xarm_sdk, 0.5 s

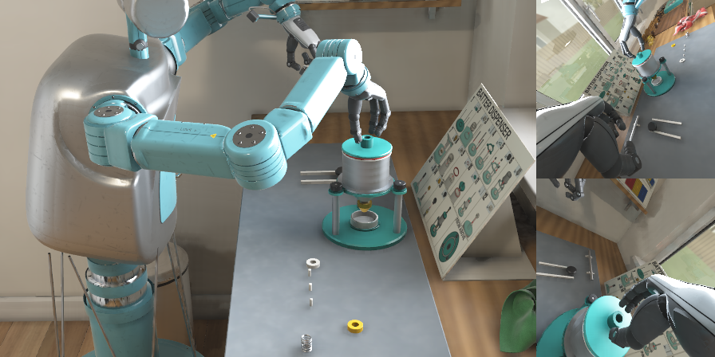R 589 -67 243, 1 2 -100, 70 71 2, 37, tips 15 21 124, 23 73 126, 7 73 125. L 463 281 258, 0 0 -100, -79 61 1, 13, tips 17 -27 106, 17 -67 107, 7 -43 74. Base. Camera 448 -1522 865, -4 89 -45, 100 3 -3
right.set_servo_cartesian([589.2, -66.9, 242.6, 178.8, -0.3, 135.3])
right.set_gripper_position(331)
right.move_thumb(14.9, 20.6, 124.1)
right.move_index(23.4, 73.1, 125.8)
right.move_middle(6.6, 73.0, 125.3)
left.set_servo_cartesian([463.1, 280.7, 257.8, 179.7, 0.0, -127.4])
left.set_gripper_position(114)
left.move_thumb(17.1, -27.1, 106.0)
left.move_index(17.5, -66.7, 107.4)
left.move_middle(6.6, -43.3, 74.3)
base.move(0.0, 0.0, 0.0)

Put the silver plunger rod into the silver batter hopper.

right.set_servo_cartesian([544.9, -141.0, 269.8, 179.2, -0.4, 133.5])
right.move_thumb(14.7, 20.7, 124.1)
right.move_index(23.3, 73.0, 125.9)
right.move_middle(6.6, 73.1, 125.3)
left.set_servo_cartesian([535.2, 241.7, 179.2, 179.7, -0.2, -112.5])
left.set_gripper_position(116)
left.move_thumb(17.0, -27.2, 106.0)
left.move_index(17.5, -66.6, 107.4)
left.move_middle(6.6, -43.3, 73.6)
base.move(0.1, 0.0, 0.0)
